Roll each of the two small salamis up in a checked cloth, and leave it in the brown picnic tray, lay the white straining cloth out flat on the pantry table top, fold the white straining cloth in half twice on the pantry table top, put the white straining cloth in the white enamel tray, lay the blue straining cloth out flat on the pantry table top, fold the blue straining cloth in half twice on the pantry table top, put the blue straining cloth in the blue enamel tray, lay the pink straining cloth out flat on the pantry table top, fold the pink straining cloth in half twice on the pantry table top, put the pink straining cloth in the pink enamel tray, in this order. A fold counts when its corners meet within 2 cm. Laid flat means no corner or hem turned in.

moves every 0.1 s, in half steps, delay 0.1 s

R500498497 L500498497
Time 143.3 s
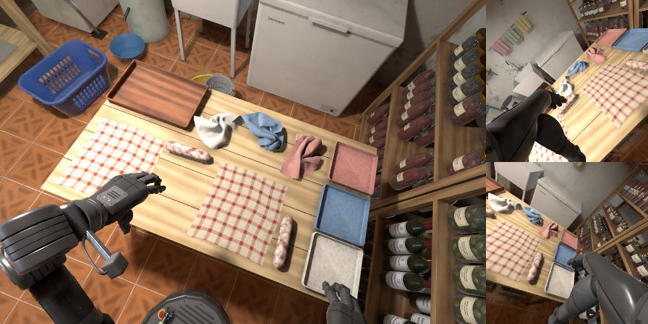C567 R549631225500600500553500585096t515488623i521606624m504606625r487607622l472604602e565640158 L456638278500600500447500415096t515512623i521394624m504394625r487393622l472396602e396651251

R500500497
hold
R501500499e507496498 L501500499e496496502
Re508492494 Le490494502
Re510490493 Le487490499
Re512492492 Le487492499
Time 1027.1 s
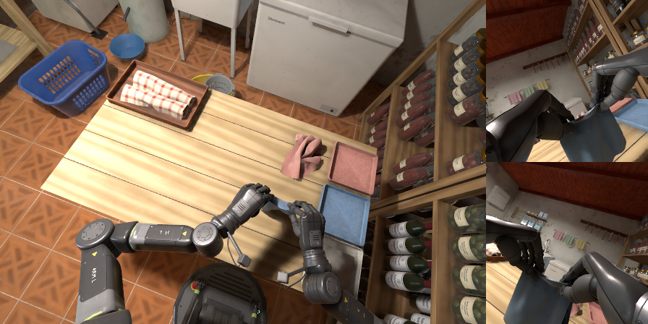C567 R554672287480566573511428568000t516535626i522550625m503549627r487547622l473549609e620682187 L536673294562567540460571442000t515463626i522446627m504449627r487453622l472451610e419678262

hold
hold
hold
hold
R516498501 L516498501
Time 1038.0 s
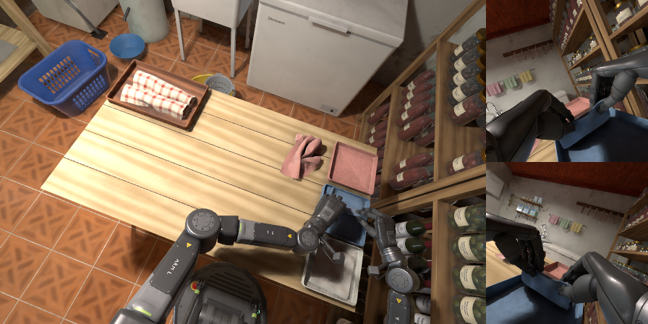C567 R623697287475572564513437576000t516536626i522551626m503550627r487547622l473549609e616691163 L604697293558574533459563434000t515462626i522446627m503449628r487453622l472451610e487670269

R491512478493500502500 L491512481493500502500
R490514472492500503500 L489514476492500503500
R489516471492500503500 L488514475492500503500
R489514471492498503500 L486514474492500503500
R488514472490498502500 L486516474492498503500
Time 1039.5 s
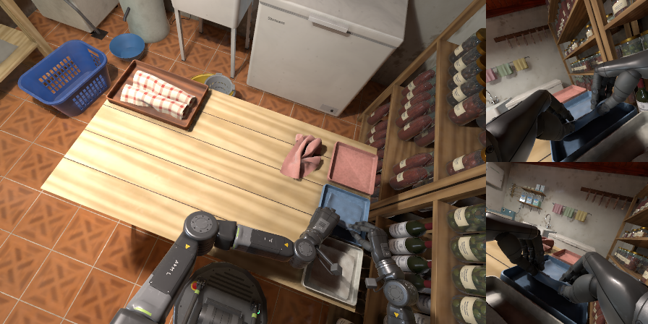C567 R619705275472579554515448584000t516536626i524550626m503550627r487547622l473549609e617689153 L600705282554580524456551426000t515462626i520446627m503449627r487453622l472451610e485674267

Rt501529489i495487494m501491495 Lt502473489i499516494
Rt499522493i494491497m500492496 Lt502475491i499514495m500510495
Rt500523492i495489496 Lt502475490i501515494
Rt501524491i497486495m501491496 Lt502472488i501516493m501511494
Rt501523492m501492496 Lt502473489i500515494m502510495
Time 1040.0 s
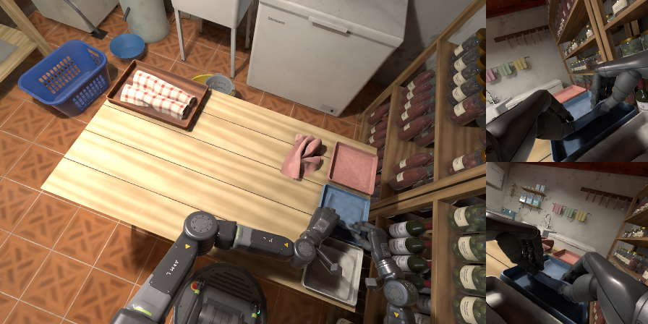C567 R619705275472579554515448584000t516536626i522551626m504550627r487547622l473549609e617689153 L600705282554580524456551426000t516462626i521446627m502449627r487453622l472451610e485674267

Rt500518494i499490496m501493496 Lt500480493i498512496m501508496
Lt499484495i497510497m500508496
Rm500493497
hold
Rt500517495m500493497 Lm501507496
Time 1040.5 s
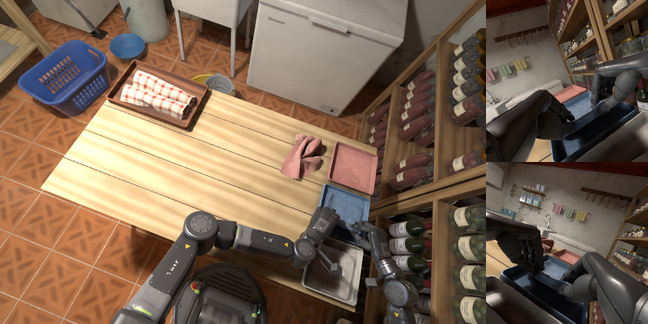C567 R619705275472579554515448584000t516537626i522552626m504551627r487547622l473549609e617689153 L600705282554580524456551426000t517462626i522446627m504449628r487453622l472451610e485674267

R499498501t500511496i499496498m501499497r500505500l499505500 Lt499490496i498504498m500501497r500495500l499495500
Rt499500498i499506500m501509499r500513500l499511500 L497498500t499501498i499495499m500491499r499486501l499489500
R499498501t499493498i499513500m501513500r500516500l500516500 Lt498508498i499490499m500487500r500485500l500484500
R499498501t499491499i500514500m500513499l500513500 Lt499509499i500488499m500488499r501491500l501487500
Ri500508499m500507499r500507500 Li500491499r501493499
Rt500497500 Lt500503500i500497500m500498499
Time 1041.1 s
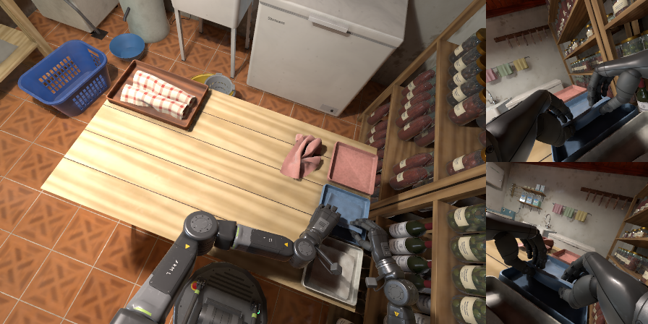C567 R619705276472579554515448584015t515532624i521563626m504562626r487562622l472564609e617689154 L600705283554581524456551426015t515468624i521438626m504438626r487439622l472436610e485674267

Ri500499500
Ri500499500 Lr500499500
hold
hold
hold
L499498499
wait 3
R493496490 L495496490
R489492479 L491492481
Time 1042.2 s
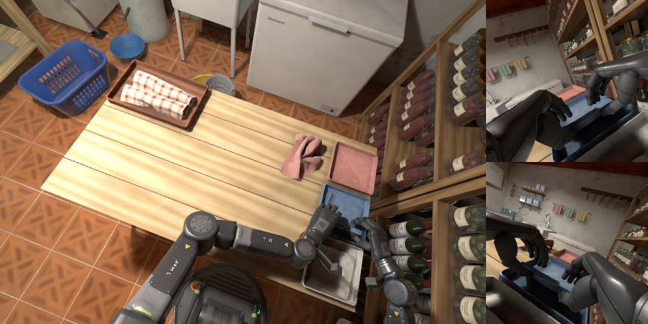C567 R619705276472579554515448584020t515529624i521564625m504565625r487565622l472566609e617689154 L600705282554580524456551426020t515471624i521435626m504436625r487435621l473434609e485674267

R486486471 L486486471
R486478468 L485478469
R486470471e499492472 L487470469
R488464478e487508485 L491464478
R489460485501500499500e472528498 L494460483
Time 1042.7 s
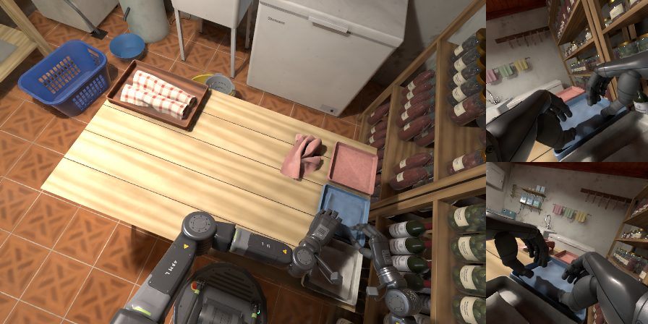C567 R617702270472579554515448584020t515529624i521564625m504565625r487565622l472566609e617687147 L598702277554580524457551426020t515471624i521435626m504436625r487435621l473434609e484674267

R488458489e464540510 L492460488501500499500
R491456492504500498500e462538517 L493458490504502498500
R491458495e468532520 L491458495504500498500
R493466496504500498500e478522518 L493464496504500498500
R494476497e485514513 L496476496
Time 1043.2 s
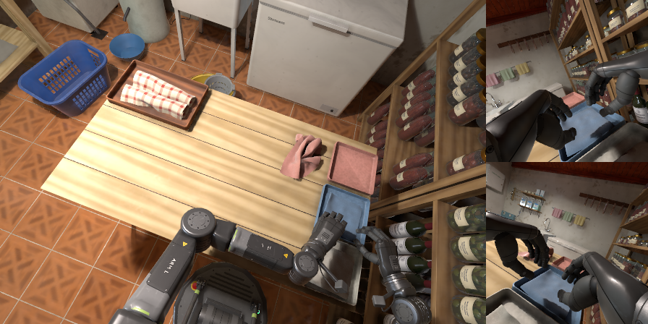C567 R615691267473578556515446583020t515529624i521564625m504565625r487565622l472566609e609695149 L597691273555579526457553427020t515471624i521435626m504436625r487435621l473434609e484671269

Re493506507 L497488497
R499494499
hold
L497498500
hold
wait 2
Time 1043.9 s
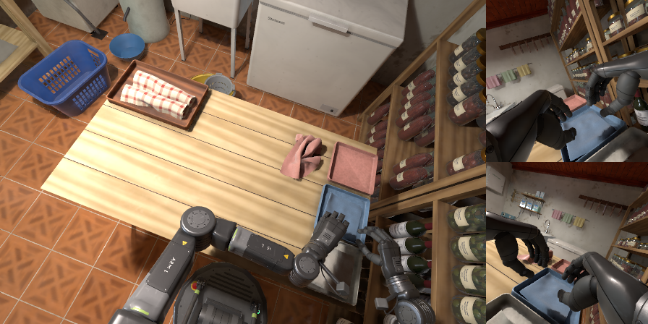C567 R614688266473577557515445582020t515529624i521564625m504565625r487565622l472566609e607697151 L596688273555579526457554428020t515471624i521435626m504436625r487435621l473434609e484670270

R497498503
hold
hold
hold
L488494516499504504500t500502500i500498500m500498500r500498500l500498500
L476490535498508511500e473470527
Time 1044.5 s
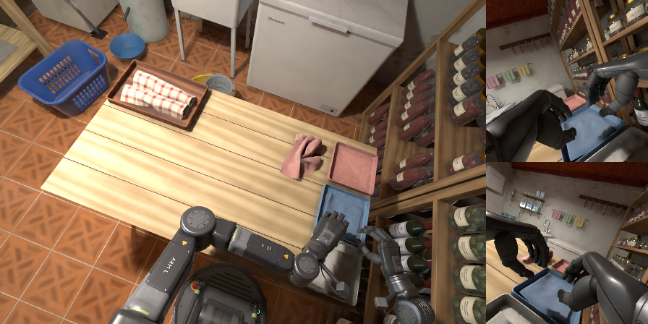C567 R614688267473577557515445582020t515529624i521564625m504565625r487565622l472566609e607697151 L596688273555579526456554428020t515471624i521435626m504435625r487435621l473434609e484670270

L463488555495512517500e456454539
L456486565494514521500l500499500e449446540
L452486573494516521500e448442539
L453486571494516521500
R499498499 L458492572494514524500
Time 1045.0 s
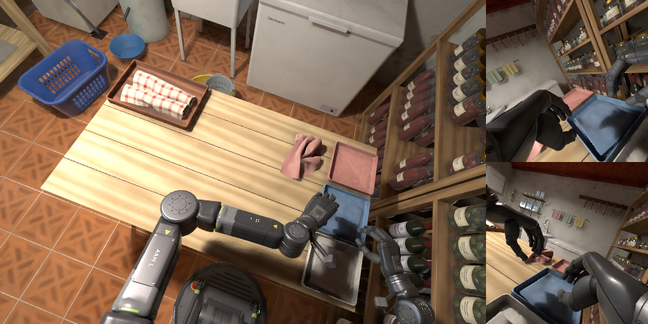C567 R614689267473577557515445582020t515529624i521564625m504565625r487565622l472566609e607697151 L586686288544588517440543432024t515473624i521433626m504434625r487433621l473431609e473659279

L463496572495514523500
L472510572495514523500
L473518576497514521500
L479522576497514521500
L478522577497514521500e514466502
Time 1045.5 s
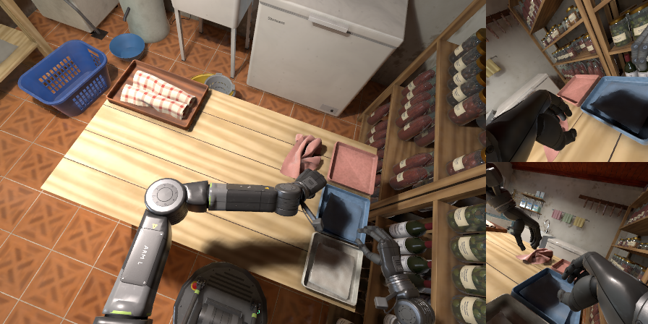C567 R614688267473577557515445582020t515529624i521564625m504565625r487565622l472566609e607697151 L578688304528596509426528438024t515473624i521433626m504434625r487433621l473431609e467647283

L477522574497514521500
L478520577498512520500
L479522576497512521500
L480520572497514521500
L482516554499512516500
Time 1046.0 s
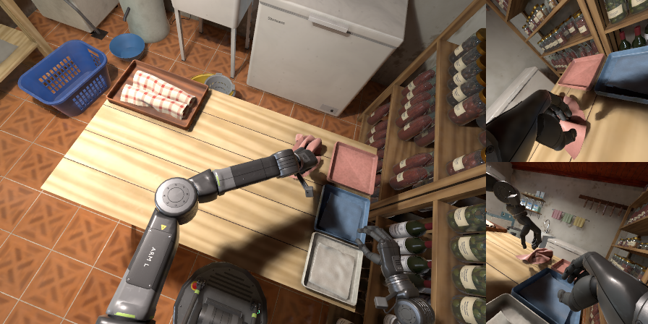C567 R614689267473578557515445582020t515529624i521564625m504565625r487565622l472566609e607697151 L572695326508600503415509448024t515473624i521433626m504434625r487433621l473431609e474642283

L487510537499508510500
L491504519
hold
hold
hold
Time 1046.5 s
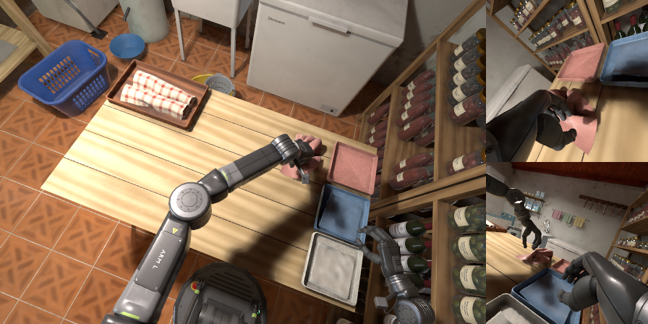C567 R614689267473577557515445582020t515529624i521564625m504565625r487565622l472566609e607697151 L570697333502600501412503452024t515473624i521433626m504434625r487433621l473431609e482643280

hold
L497506503
L499516507501502501500
L500524508500504500500
L502528510500506500500
L501530514500506500500
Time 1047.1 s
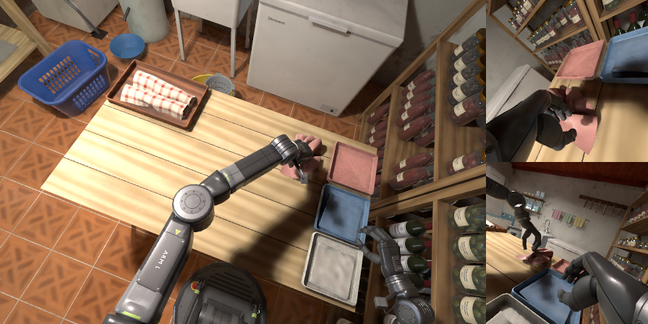C567 R614689267473578557515445582020t515529624i521564625m504565625r487565622l472566609e607697151 L570700334502600502412502453024t515473624i521433626m504434625r487433621l473431609e484645279

L502532513
L500530508501502499500
L499532501501502499500
L497526500
L497516500
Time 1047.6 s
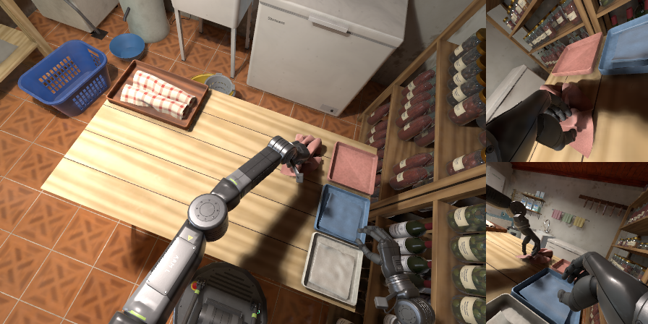C567 R614689267473577557515445582020t515529624i521564625m504565625r487565622l472566609e607697151 L571708337502600502410502456024t515473624i521433626m504434625r487433621l473431609e493649274

L499506499
hold
hold
L491502489500498500500
L485502478501496499500
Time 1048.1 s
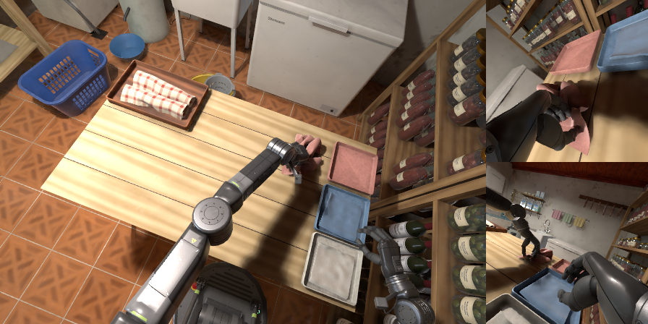C567 R614689267473577557515445582020t515529624i521564625m504565625r487565622l472566609e607697151 L571711337502600502410503456024t515473624i521434625m504434625r487433621l473431609e495650272

L476502467503492497500e404502542
L471502454503488494500e405490538
L472502444501484496500i500501500
L475502442500478497500
L479502443499476499500
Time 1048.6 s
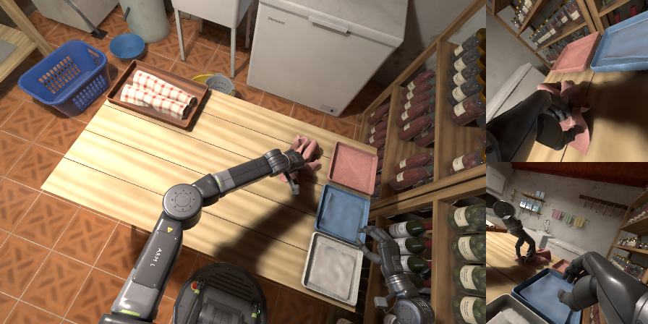C567 R614688267473577557515445582020t515529624i521564625m504565625r487565622l472566609e607697151 L567711329505600505414507449022t515471624i521433626m504434625r487433621l473431609e474649281

L479502443500474500500t501503501
L476502443499474501500
L475502444500472500500
L477502446500472500500t501504501e485502502
L478502447500474500500e493500502
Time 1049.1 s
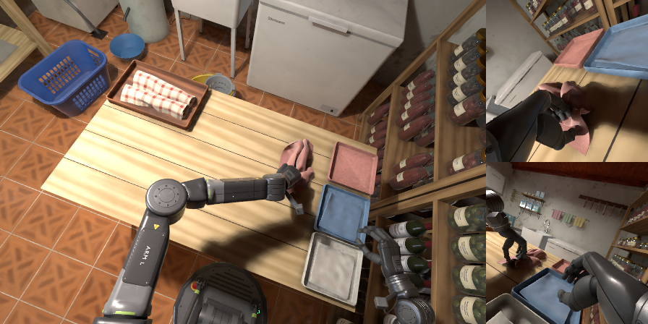C567 R614689267473577557515445582020t515529624i521564625m504565625r487565622l472566609e607697151 L562711316504600506428507431022t515471624i521434626m504434625r487433621l473431609e465648283

L481502444500474500500
L484504444500472500500t501505501
L485504443500472500500
L485504443500474500500
L485504440499474501500
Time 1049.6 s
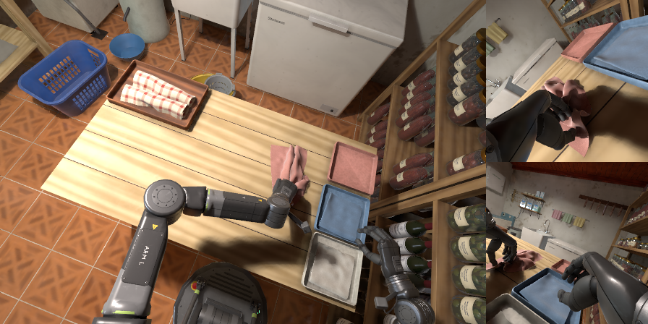C567 R614689267473577557515445582020t515529624i521564625m504565625r487565622l472566609e607697151 L558711303503600508446508416023t515471624i521434626m504434625r487433621l473431609e465649283

L485502440500474500500t501506502e522510493
L484502441500472500500e525510493
L484504444500472500500t501505501e527512492
L485504454500478500500
L490504464501484501500
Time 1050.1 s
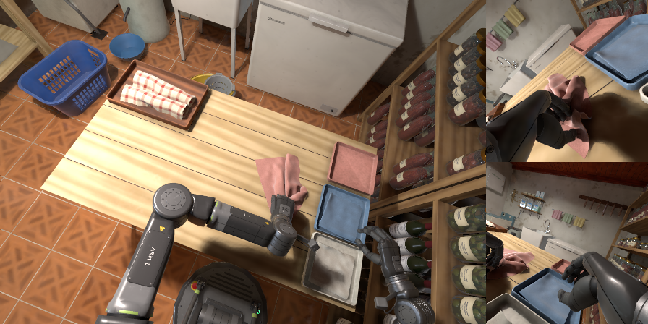C567 R614689266473577557515445582020t515529624i521564625m504565625r487565622l472566609e607697151 L555711289502600508467508406024t515472625i521434626m504434625r487433621l473431609e469652282

L493504478
L494504489499496501500
hold
hold
L496486499500502500500
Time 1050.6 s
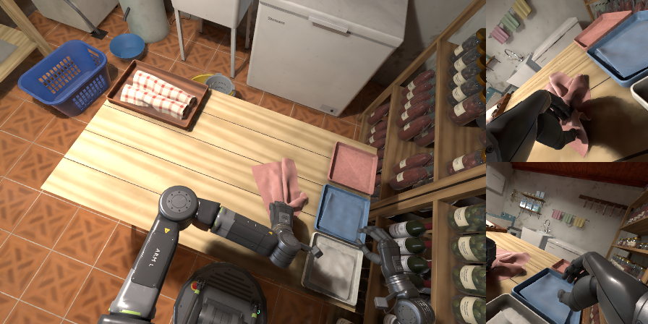C567 R614689266473577557515445582020t515529624i521564625m504565625r487565622l472566609e607697151 L554711284500600508474508404024t516472625i521434626m504434625r487433621l473431609e472654281

L496466504499504501500
L494450516497508500500t500501500
L491448527497514500500t499497499
L487462540497520500500
L486476550497526500500e457472512
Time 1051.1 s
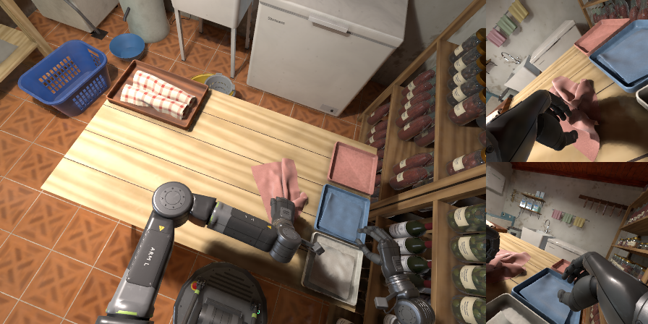C567 R614689266473577557515445582020t515529624i521564625m504565625r487565622l472566609e607697151 L553703287500600507468506405027t516476625i521434626m504434625r487433621l473431609e468649282

L485486554497530500500t500499500e449474511
L485486557500532500500t500499500
L485488557500532500500
L487486559499530499500
L485488557499530499500
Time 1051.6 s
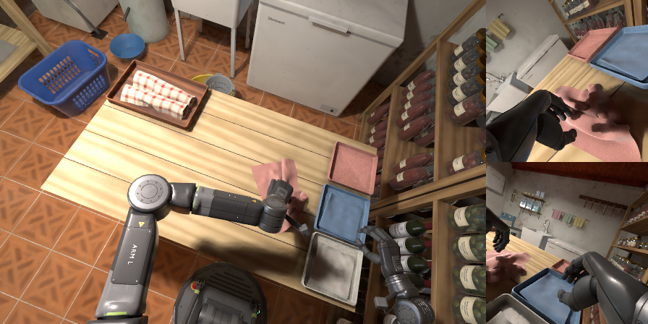C567 R614688267473577557515445582020t515529624i521564625m504565625r487565622l472566609e607697151 L550699301500600505445504417024t515473624i521434626m504434625r487433621l473431609e457643285

L485488557499530499500
L488496554500530500500
L489502550500530500500
L486510547500532500500
L486514547499532499500
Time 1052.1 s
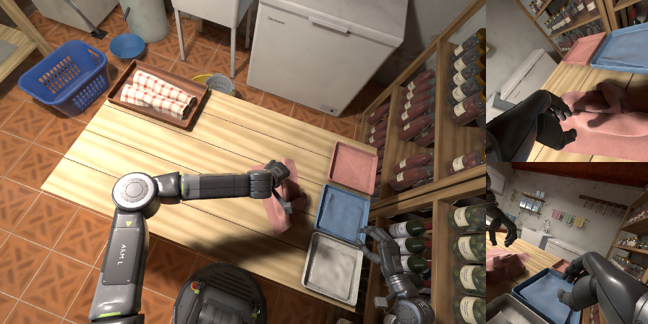C567 R614688267473577557515445582020t515529624i521564625m504565625r487565622l472566609e607697151 L548697314501600503426503432024t515473624i521434626m504434625r487433621l473431609e450642285

L488516546499530499500
L489516544500530500500
L489516544500532500500
L488516543500530500500
L489512533500524500500
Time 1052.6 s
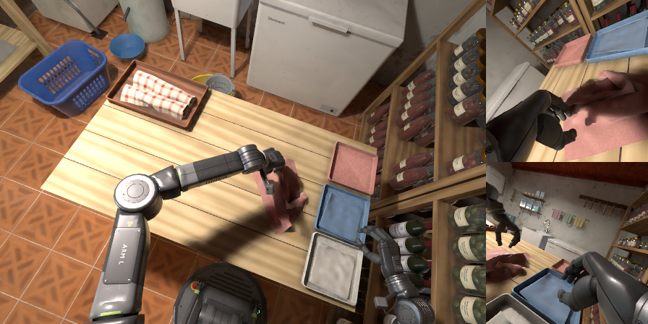C567 R614689267473578557515445582020t515529624i521564625m504565625r487565622l472566609e607697151 L545702327502600501410502457024t515473624i521434626m504434625r487433621l473431609e451645285

L492508520500516500500e515506498
L496502510501508499500
hold
hold
hold
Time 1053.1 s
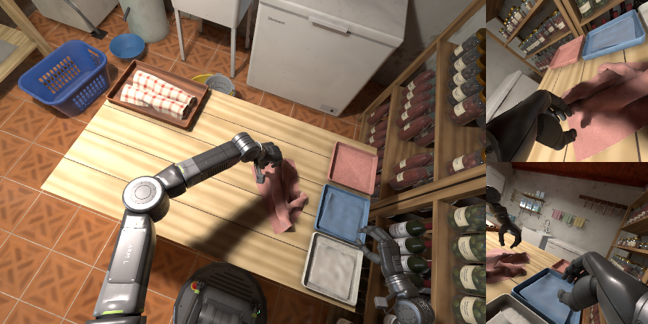C567 R614689267473577557515445582020t515529624i521564625m504565625r487565622l472566609e607697151 L544704332503600501405503469024t515473624i521434626m504434625r487433621l473431609e455647284

hold
R493494502501498501500
R486488503504496504500
R476482505507494507500e502502504
R468476508510492509500e503500503
R459470512513490515500e504498504
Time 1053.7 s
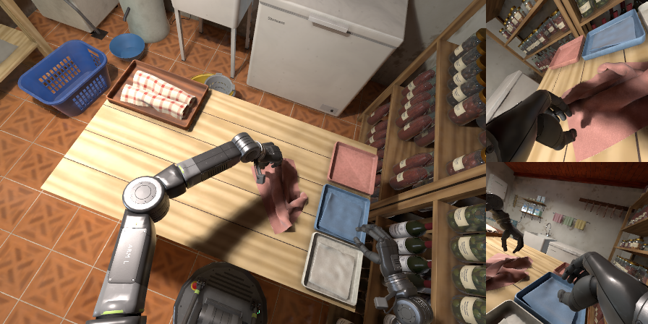C567 R611686268468575559514443581020t515529624i521564625m504565625r487565622l472566609e607697152 L544704332503600501405503469024t515473624i521434626m504434625r487433621l473431609e455647284

R454462512516488518500e503498508
R447458511518486522500e503500508
R442450509519484526500e503500511
R440444509521484530500e503498511
R439438507520484535500e503498514
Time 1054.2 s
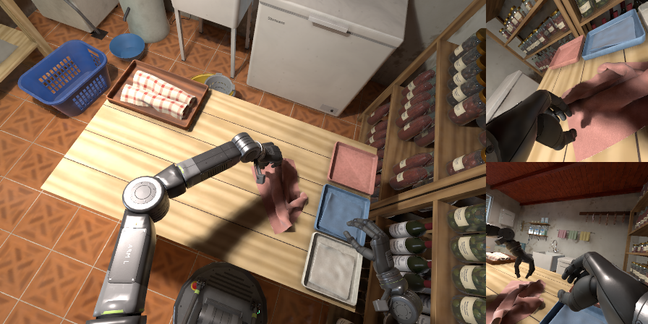C567 R598675271448557564517434573020t515529624i521564625m504565625r487565622l472566609e608697153 L544704332503600501405503469024t515473624i521434626m504434625r487433621l473431609e455647284

R441434505520484540500e503498514
R445432504520484543500e504500517
R451430503517484546500e504498517
R455432502515484552500e504498517
R463434501509486555500e504498517
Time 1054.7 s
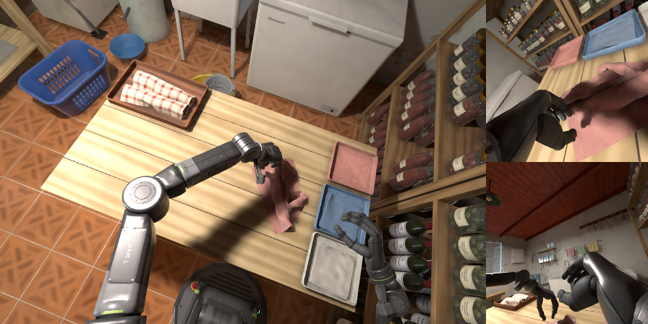C567 R583657273424523561533432565020t515529624i521564625m504565625r487565622l472566609e609696157 L544704332503600501405503469024t515473624i521434626m504434625r487433621l473431609e454647284

R470442503504488558500e504500517
R478450507500488559500e505498518
R483460512494488560500e505498518
R487472518487488561500e505496521
R487488523480490560500
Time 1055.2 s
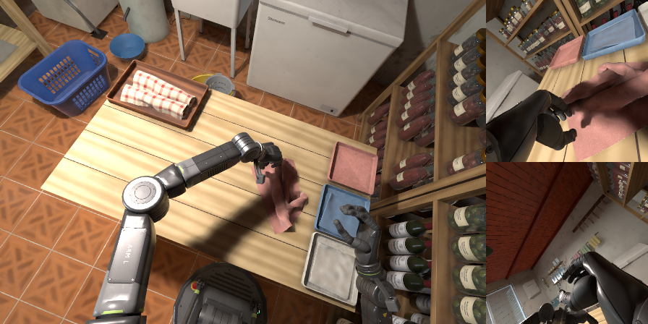C567 R577643275417481553556455570020t515529624i521564625m504565625r487565622l472566609e611695162 L544704332503600501405503469024t515473624i521434626m504434625r487433621l473431609e454647284

R486504527471490558500
R479518535465490552500e508492524
R468528552459498536500e513488542
R453536568458508507500e514484565
R441538570458512480500e514476579
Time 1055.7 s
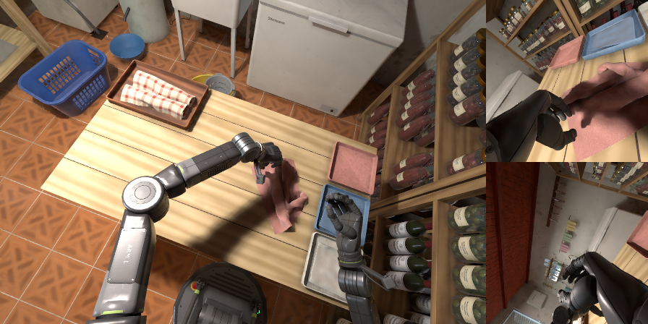C567 R572646286428463558562503579020t515529624i521564625m504565625r487565622l472566609e612694168 L544704332503600501405503469024t515473624i521434626m504434625r487433621l473431609e454647284

R437544562459510465500e513468580
R434550548457506455500e514462579
R438558532457502449500e513458577
R441564519455498442500e513454574
R452566505455496440500
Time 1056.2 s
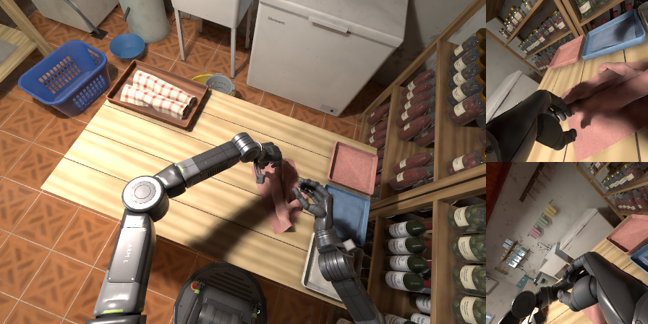C567 R556662299427512568569507572020t515529624i521564625m504565625r487565622l472566609e615687188 L544704332503600501405503469024t515473624i521434626m504434625r487433621l473431609e454647284

R463566493456492438500
R474564481458490439500
R486560474458490439500e505446554
R497554468461488439500e505444551
R508546464462488441500e503446544
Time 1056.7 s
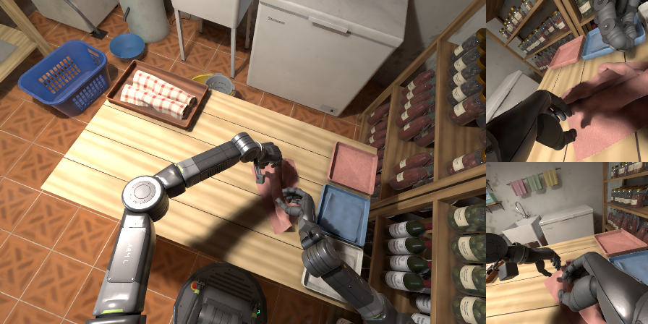C567 R550679296443565550566500575020t515529624i521564625m504565625r487565622l472566609e617675203 L544704332503600501405503469024t515473624i521434626m504434625r487433621l473431609e454647284

R515538460465488446500e501452537
R521528460467490450500e501454534
R525522461470490456500e501460528
R527514465473492459500e500462524
R527508468476494464500e498466520
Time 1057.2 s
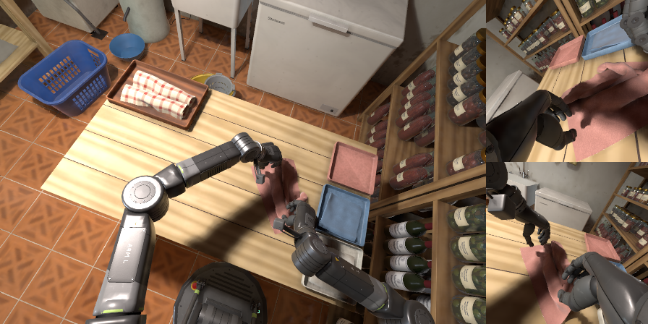C567 R556691285481596519556495583020t515529624i521564625m504565625r487565622l472566609e618663212 L544704332503600501405503469024t515473624i521434626m504434625r487433621l473431609e454647284

R523504475480494471500e499474516
R519502479485496478500e499480513
R515500484488498483500
R508498488493498490500
hold
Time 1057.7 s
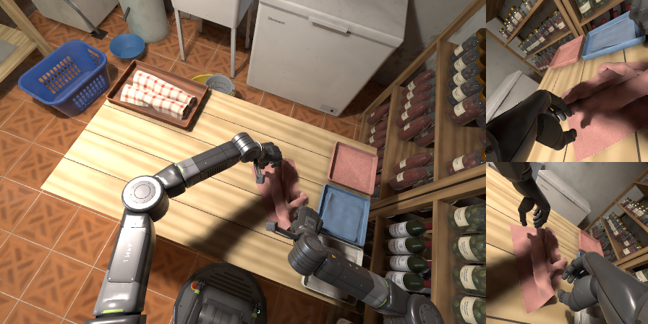C567 R562693279501600505552496585020t515529624i521564625m504565625r487565622l472566609e617656216 L544704332503600501405503469024t515473624i521434626m504434625r487433621l473431609e454647284

R500498497
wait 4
R500498497
R501498496
hold
hold
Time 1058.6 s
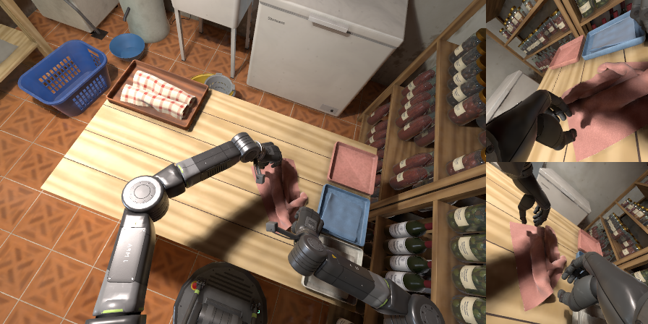C567 R563693278502600503551496586020t515529624i521564625m504565625r487565622l472566609e618656216 L544704332503600501405503469024t515473624i521434626m504434625r487433621l473431609e454647284

hold
R497508503501504499500t500498500i500502500m500502500r500502500l500502500 L500500497
R493520507501508499500 L501502496
R488534513501512499500 L503504494501502501500
R487540518501514499500l500501500 L505506494
R486544515500514500500 L505510494
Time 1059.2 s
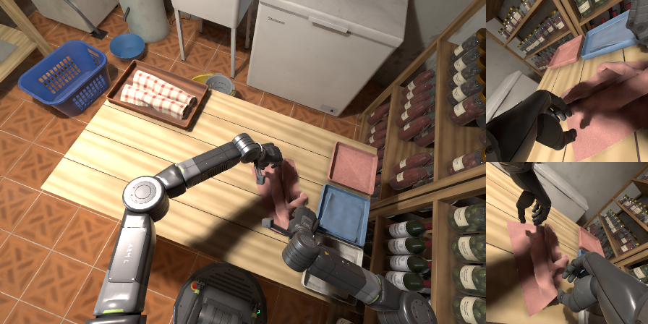C567 R561698281503600504556495583024t515527624i521566625m504566625r487567622l472568609e615658218 L544705332502600502405503470024t515473624i521434626m504434625r487433621l473431609e455647284

R489544512500512500500 L503514494
R493546505e487518502 L501518496
R497546500 L501520496
R500536497 L500518497500500500500
R500524497 L499514499
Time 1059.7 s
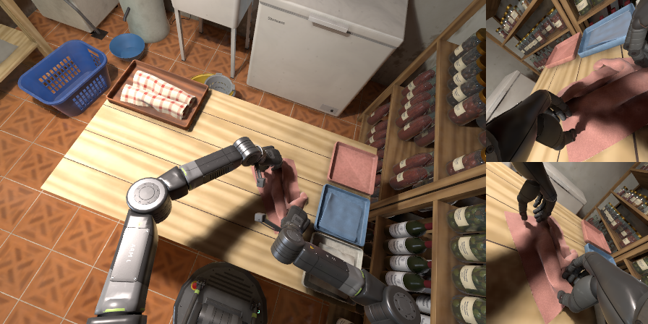C567 R560710283504600503562495579024t515527624i521566625m504567625r487567622l472569609e610664219 L545710331502600502405503470024t515473624i521434626m504434625r487433621l473431609e456650284

L499506499
R500506497
hold
hold
R501506496500494500500 L491500492500494500500
R504506493500486500500t501499501 L480500484500486500500
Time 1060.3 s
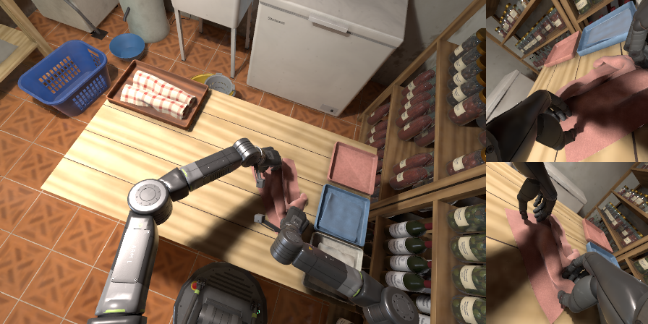C567 R560711283503600504561495579024t514528624i521566625m504567625r487567622l472569609e610665219 L545711331502600501405502470023t515472624i521434626m504434625r487433621l473431609e456651283

R507506490501480499500 L468500476500478500500
R508506486501474499500i500501501 L462500468500474500500t500502501e446480502
R508508486500472500500 L459500465500474500500e448478501
R506508484499472499500 L459500465500474500500
R505508486499474499500t496496501i500499500 L462500465500474500500t501503500
